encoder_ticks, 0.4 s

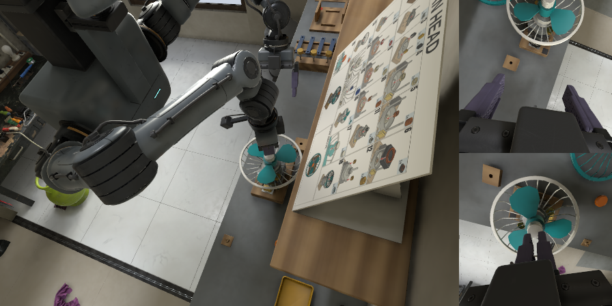R joints 124 8 -111 98 -69 31 152, 448 2 209, 0 0 -100, 46 -89 0, 10. L joints 116 66 -102 127 -63 24 79, 414 191 215, 9 -49 -87, -98 -18 0, 94. Torso joints 457. Base. Camera 631 -364 907, -34 40 -85, 91 36 -20
3462,2135,787,3162,1258,2406,3779,10,3371,2804,882,3487,1332,2317,2947,94,457,0,0,2048

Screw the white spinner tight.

3508,2117,722,3179,1343,2437,3253,10,3371,2804,882,3487,1332,2317,2947,94,457,0,0,2048
